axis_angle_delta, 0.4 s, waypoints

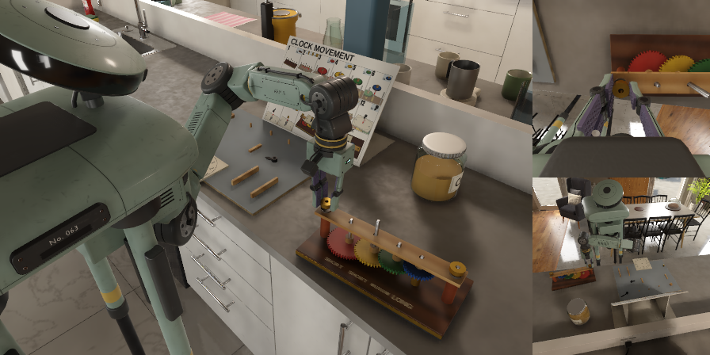R 483 -247 130, 0 0 -100, -1 -100 0, 25. Base. Camera -116 -616 719, 59 54 -60, 65 -76 -5

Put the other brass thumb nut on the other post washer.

position: -0.1 0.0 -0.2; rotation: -0.02 0.01 -1.00 1.0; gripper: 1.5
base: 0.0 0.0 0.0
